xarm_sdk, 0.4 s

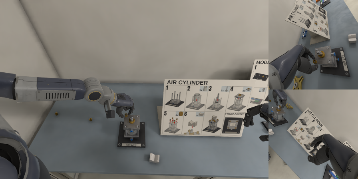R 402 -293 290, 0 0 -100, 87 50 0, 34, tips 15 22 125, 23 71 125, 6 71 125, -10 41 66, -21 39 60. L 455 155 128, 0 1 -100, -66 75 0, 10, tips 15 -29 125, 15 -64 125, 7 -44 74, -10 -41 66, -22 -39 60. Base. Head 15 45. Camera 111 20 667, 68 18 -71, 26 -97 0
right.set_servo_cartesian([401.9, -292.9, 290.1, -179.8, -0.1, 119.9])
right.set_gripper_position(303)
right.move_thumb(15.0, 22.0, 124.6)
right.move_index(23.4, 71.1, 125.4)
right.move_middle(6.0, 71.3, 124.9)
right.move_ring(-9.8, 40.6, 66.2)
right.move_little(-21.5, 38.9, 59.8)
left.set_servo_cartesian([454.7, 155.0, 128.4, 179.8, 0.4, -138.9])
left.set_gripper_position(92)
left.move_thumb(15.1, -28.7, 124.5)
left.move_index(15.5, -64.4, 125.2)
left.move_middle(6.7, -43.8, 74.5)
left.move_ring(-9.7, -40.6, 66.1)
left.move_little(-21.5, -38.7, 59.5)
base.move(0.0, 0.0, 0.0)
head.move(15.0, 45.1)

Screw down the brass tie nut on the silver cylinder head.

right.set_servo_cartesian([402.3, -292.4, 290.2, -179.8, -0.1, 119.9])
right.set_gripper_position(302)
right.move_thumb(15.2, 22.0, 124.6)
right.move_index(23.3, 71.0, 125.4)
right.move_ring(-9.8, 40.7, 65.5)
right.move_little(-21.3, 38.9, 59.8)
left.set_servo_cartesian([454.0, 155.0, 128.2, 180.0, 0.0, -107.8])
left.set_gripper_position(95)
left.move_thumb(15.3, -28.8, 124.6)
left.move_index(15.6, -64.9, 125.0)
left.move_middle(6.6, -43.3, 73.7)
left.move_ring(-9.8, -40.6, 66.2)
left.move_little(-21.1, -38.9, 58.7)
head.move(15.0, 44.9)
